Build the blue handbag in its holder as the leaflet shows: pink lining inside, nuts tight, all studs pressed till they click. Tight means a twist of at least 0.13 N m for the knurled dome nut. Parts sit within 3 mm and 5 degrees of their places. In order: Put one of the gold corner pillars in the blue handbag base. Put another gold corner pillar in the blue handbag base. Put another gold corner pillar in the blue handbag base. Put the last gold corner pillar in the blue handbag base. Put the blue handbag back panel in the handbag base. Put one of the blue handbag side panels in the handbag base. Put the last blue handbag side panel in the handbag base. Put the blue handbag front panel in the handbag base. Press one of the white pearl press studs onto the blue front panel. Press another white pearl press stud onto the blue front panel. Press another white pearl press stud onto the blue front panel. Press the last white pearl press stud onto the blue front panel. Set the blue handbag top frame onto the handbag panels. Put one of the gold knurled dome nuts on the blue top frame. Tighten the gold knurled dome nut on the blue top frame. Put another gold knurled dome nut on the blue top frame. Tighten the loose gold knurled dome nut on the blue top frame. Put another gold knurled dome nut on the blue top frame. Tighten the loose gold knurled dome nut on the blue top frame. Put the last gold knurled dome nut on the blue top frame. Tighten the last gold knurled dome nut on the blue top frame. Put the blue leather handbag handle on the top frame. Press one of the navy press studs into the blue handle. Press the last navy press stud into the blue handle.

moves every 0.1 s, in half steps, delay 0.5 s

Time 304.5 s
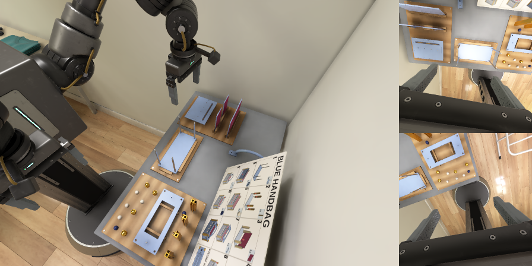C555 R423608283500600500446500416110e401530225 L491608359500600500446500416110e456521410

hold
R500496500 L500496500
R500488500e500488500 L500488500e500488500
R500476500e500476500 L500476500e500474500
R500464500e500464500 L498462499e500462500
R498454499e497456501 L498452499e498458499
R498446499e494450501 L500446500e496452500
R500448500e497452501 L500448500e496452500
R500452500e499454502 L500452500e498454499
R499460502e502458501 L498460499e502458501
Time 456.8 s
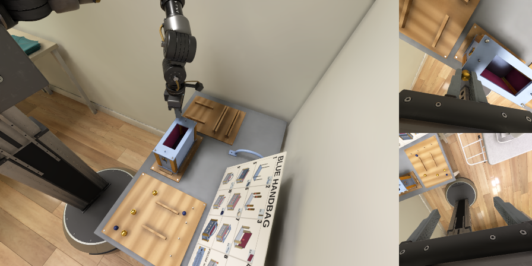C555 R399563248500600500446500416110e361481198 L481653373500600500491500400017e477551425

L500504500500630500500
L499504502500628500500
L501504503501628498500e503494495
L501504503501630498500
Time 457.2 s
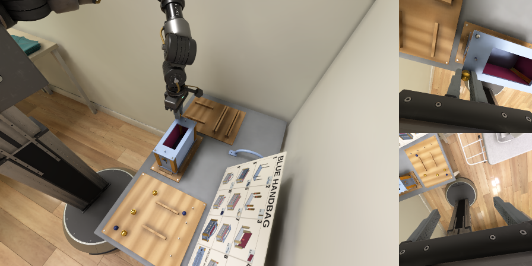C555 R399563248500600500446500416110e361481198 L481654373500600500452500412017e477552424

L502504501500628500500
L502504501500628500500
L502504501501630498500
L502504501501630498500e505494496
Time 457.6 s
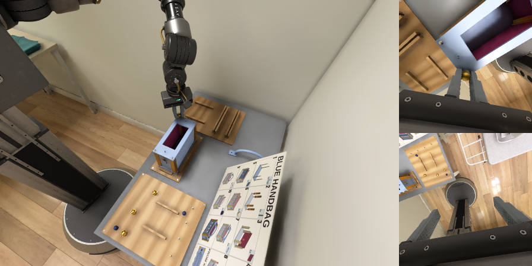C555 R399563248500600500446500416110e361481198 L481654373500600500400500494017e477552424

L502504501500628500500
L503504499500628500500
L503504499500630500500
L503504499499628497500e502494497
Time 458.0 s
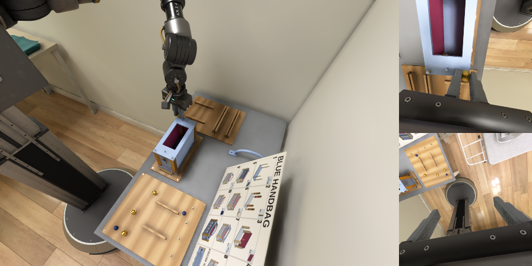C555 R399563248500600500446500416110e361481198 L481654373500600500433500574017e477551424

L503502499499628497500
L503502499500628500500
L503502499500630500500
L503502499500630500500
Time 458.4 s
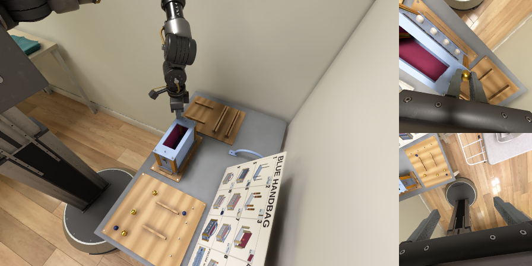C555 R399563248500600500446500416110e361481198 L481654373500600500504500600017e478551423

L501502498501628498500
L501502498501628498500
L501502498500628500500
L501502498500628500500
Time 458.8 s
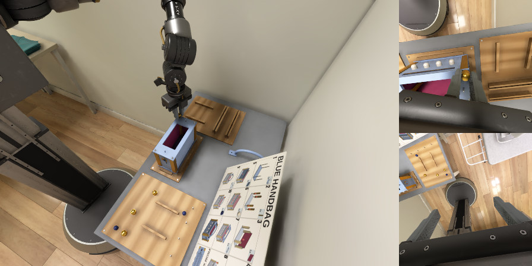C555 R399563248500600500446500416110e361481198 L481654373500600500586500550017e478550423

L501502498500628500500
L501502498500612500514
L500502500500530500508
L500500500500440500500e501498498
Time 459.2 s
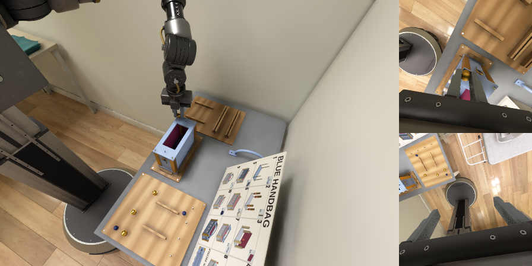C555 R399563248500600500446500416110e361481198 L481654373500600500594500465017e478550423

L500500500499386502500
L501498498497372501500
L499500502500370500500
L500500500500372500500e500502500
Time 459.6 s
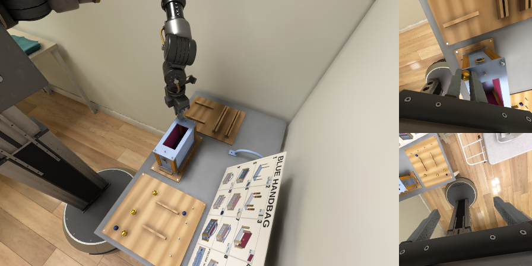C555 R399563248500600500446500416110e361481198 L482654373500600500551500414022e478550423

L500500500500374500500
L500498500500374500500
L498498499500372500500e500500500
L500500500500372500500
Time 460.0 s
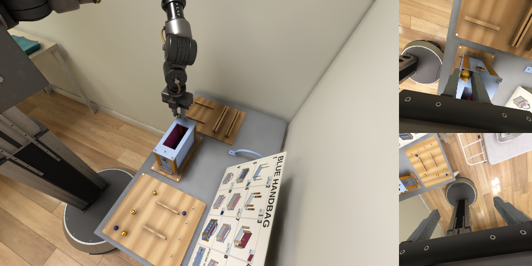C555 R399563248500600500446500416110e361481198 L482655373500600500599500483025e478551424

L500500500500372500500
L500500500500372500500
L500500500500372500500e500502500
L500500500499372502500
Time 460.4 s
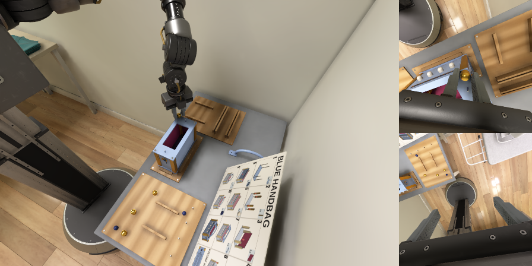C555 R399563248500600500446500416110e361481198 L482654373500600500582500557025e477551424

L500500500499372502500
L498500499500372500500
L500500500500374500500e500500500
L500500500500374500500
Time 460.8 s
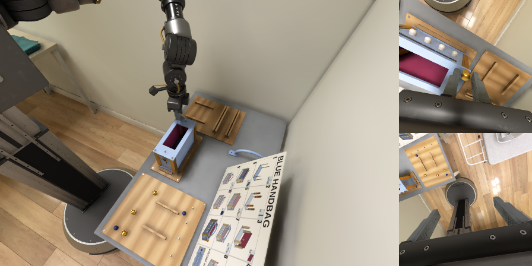C555 R399563248500600500446500416110e361481198 L482654373500600500507500600025e477552424

L500500500500372500500
L498500499499372502500
L500500500499372502500e500500500
L500500500500374500500
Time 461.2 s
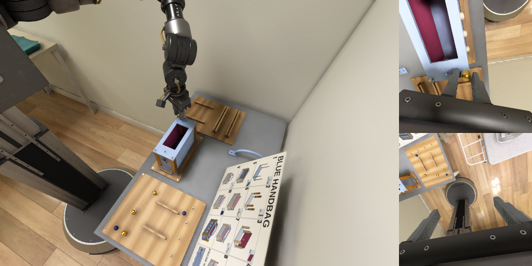C555 R399563248500600500446500416110e361481198 L482655373500600500427500568025e477553425

L500498500500372500500
L497498501499372502500
L500500500499372502500e499500502
L500502500500382500500
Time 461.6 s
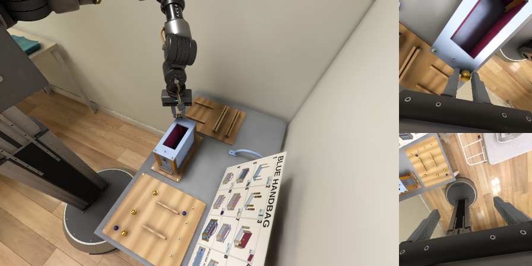C555 R399563248500600500446500416110e361481198 L482655373500600500401500486025e477553425

L500500500500424500500
L498500499500468500500
hold
hold
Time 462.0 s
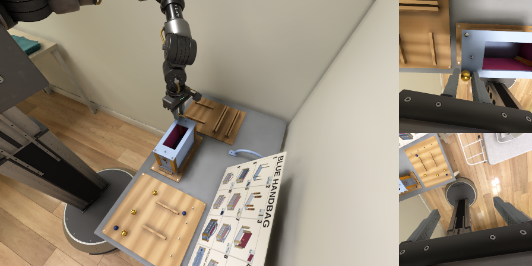C555 R399563248500600500446500416110e361481198 L482654373500600500449500414025e476554425

hold
L500500500500550500488
L500500500500600500500
L500500500500626500500e501496498
